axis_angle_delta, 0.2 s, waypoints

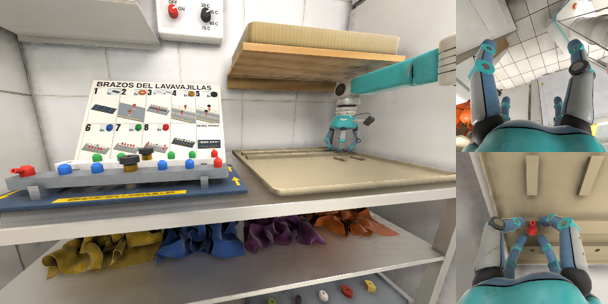R 389 -737 28, 1 0 -100, 93 36 1, 33, tips 0 -24 122, 25 0 123, 0 23 123, -22 0 123. L 296 341 126, -1 0 -100, 0 -100 0, 126, tips 0 73 123, 73 0 123, 0 -73 123, -73 0 123. Base. Head -34 12. Camera 154 -53 134, 81 -55 -20, -56 -83 0

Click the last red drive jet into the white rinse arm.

right position: 0.1 0.0 0.9; rotation: -0.54 -0.84 -0.01 0.3; gripper: 3.5; thumb: 0.0 0.1 0.0; index: 0.2 0.0 0.0; middle: 0.0 0.1 0.1; ring: -0.2 0.0 0.0
left position: 0.1 0.0 0.1; rotation: -0.01 -1.00 -0.02 0.2
base: 0.1 0.0 0.0
head: 0.8 0.3
